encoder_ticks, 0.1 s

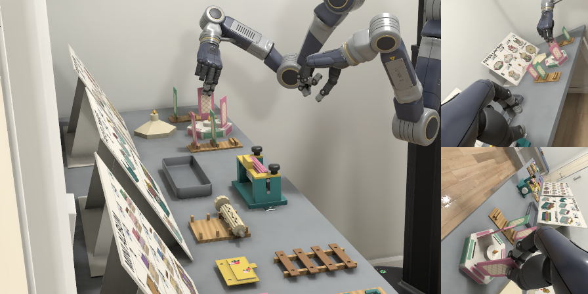R joints 61 40 -25 85 65 -108 -93, 462 -386 123, 34 -4 -94, 25 97 5, 0, tips 15 39 124, 24 53 126, 6 52 126, -10 41 58, -22 41 52. L joints 12 29 5 113 57 -110 -39, 441 130 210, 17 -29 -94, -47 81 -34, 16, tips 15 -31 125, 23 -63 126, 7 -62 125, -10 -40 66, -21 -39 59. Torso joints 568. Base. Camera 1459 1535 630, -45 -84 -30, -87 48 -4
2739,2501,1760,3020,2790,824,996,0,15,39,124,24,53,126,6,52,126,-10,41,58,-22,41,52,2186,2379,2103,3339,2699,800,1599,16,15,-31,125,23,-63,126,7,-62,125,-10,-40,66,-21,-39,59,568,0,0,2048

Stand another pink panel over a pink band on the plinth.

2741,2493,1763,3023,2790,830,994,0,15,47,122,23,49,124,6,48,124,-10,41,58,-21,41,53,2186,2379,2103,3340,2699,800,1599,16,15,-31,125,24,-63,126,7,-63,125,-10,-40,66,-21,-39,59,568,0,0,2048
